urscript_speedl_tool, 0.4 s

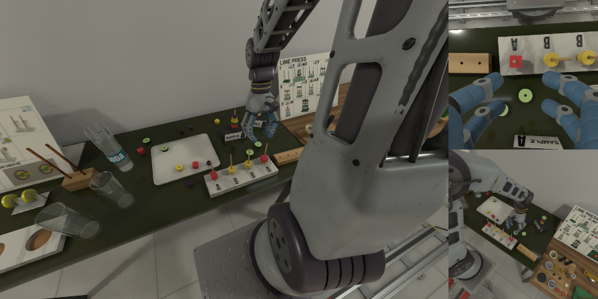R 129 371 403, 10 96 -28, -94 0 -33, 43, tips 18 -30 146, 18 29 147, -18 30 146, -18 -30 147. Base. Head -21 48. Camera 519, 0 75 66, 100 0 0

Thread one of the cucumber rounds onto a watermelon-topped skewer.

speedl(in_tool([-0.089, 0.005, 0.160, 0.02, 0.11, -0.06]), a=5)
rq_move(167)
set_thumb([0.000, 0.000, 0.000])
set_index([0.000, 0.000, 0.000])
set_middle([0.000, 0.000, 0.000])
set_ring([0.000, 0.000, 0.000])
set_base([0.000, 0.000, 0.000])
set_head([0.00, 0.00])
